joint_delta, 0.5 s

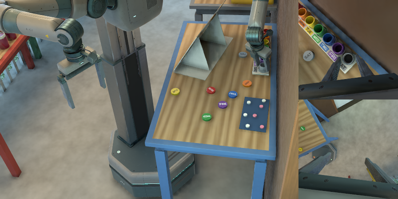R joints 6 110 0 116 111 -87 24, 410 -532 459, 0 0 -100, 0 -100 0, 128. L joints 78 52 -124 105 -123 70 -26, 499 436 40, 2 35 -93, 100 -8 0, 54. Torso joints 880. Base. Camera 1394 -998 1356, -59 44 -67, 67 73 -11

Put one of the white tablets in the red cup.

R501500499500500500500500 L534515509542516527483500 B500500500
